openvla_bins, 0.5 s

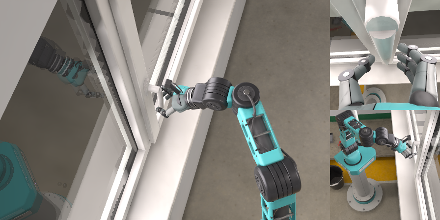R -9 -24 1524, -68 9 73, 29 -88 38, 38, tips 0 -25 121, 19 28 123, 0 28 123, -19 28 123. Camera 2709, -8 -42 -90

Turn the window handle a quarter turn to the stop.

126 127 128 128 128 128 77 128 130 128 128 125 128 128 125 128 128 124 127
